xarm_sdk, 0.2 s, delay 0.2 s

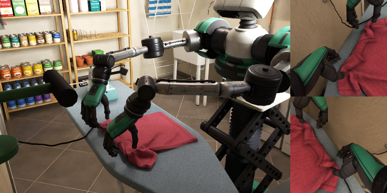R 679 -83 935, -18 0 -98, 87 46 -16, 43, tips 15 18 124, 21 76 125, 4 76 125, -12 77 122, -28 79 109. L 676 105 927, -19 0 -98, -86 47 17, 43, tips 15 -18 125, 21 -76 125, 4 -76 126, -12 -76 122, -28 -79 110. Base. Camera 963 750 1388, -45 -80 -38, -87 50 -2
right.set_servo_cartesian([678.8, -83.4, 935.3, -171.0, -4.9, 117.2])
right.set_gripper_position(383)
right.move_thumb(14.8, 17.7, 124.0)
right.move_index(20.7, 75.6, 125.2)
right.move_middle(4.1, 76.4, 125.0)
right.move_ring(-12.2, 76.8, 121.6)
right.move_little(-27.8, 78.8, 109.1)
left.set_servo_cartesian([676.3, 104.8, 926.9, 170.3, -5.1, -117.9])
left.set_gripper_position(385)
left.move_thumb(14.7, -17.7, 124.5)
left.move_index(21.4, -75.9, 125.4)
left.move_middle(3.8, -76.4, 125.6)
left.move_ring(-12.4, -76.3, 121.6)
left.move_little(-27.6, -78.7, 109.6)
base.move(0.0, 0.0, 0.0)

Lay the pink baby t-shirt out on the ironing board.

right.set_servo_cartesian([681.8, -85.3, 957.5, -174.6, -3.5, 119.0])
right.set_gripper_position(414)
right.move_thumb(14.8, 15.7, 124.0)
right.move_index(20.7, 77.6, 125.2)
right.move_middle(4.2, 76.5, 125.0)
right.move_ring(-12.2, 77.1, 121.6)
right.move_little(-27.7, 79.1, 109.1)
left.set_servo_cartesian([679.4, 106.3, 949.4, 173.5, -3.9, -119.5])
left.set_gripper_position(408)
left.move_thumb(14.7, -15.7, 124.5)
left.move_index(21.4, -77.2, 125.4)
left.move_middle(3.8, -76.5, 125.6)
left.move_ring(-12.4, -78.4, 121.6)
left.move_little(-27.6, -79.7, 109.6)
base.move(-0.2, 0.1, 0.0)
